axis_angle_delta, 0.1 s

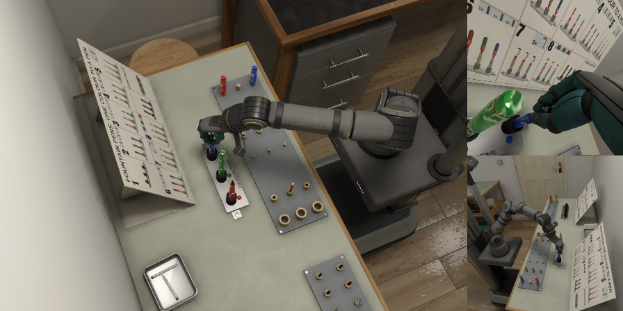R 564 -91 965, 0 1 -100, 73 -69 -1, 3, tips 13 31 104, 18 44 105, 3 49 104. Base. Camera 776 476 2148, -19 -39 -90, -92 38 3

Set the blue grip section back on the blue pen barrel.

position: 0.0 -0.2 -0.1; rotation: -0.03 0.00 -1.00 25.5; gripper: 0.0; thumb: -0.1 1.1 -0.4; index: -0.1 -0.4 -0.1; middle: 0.1 -0.7 -0.3
base: 0.0 0.0 0.0
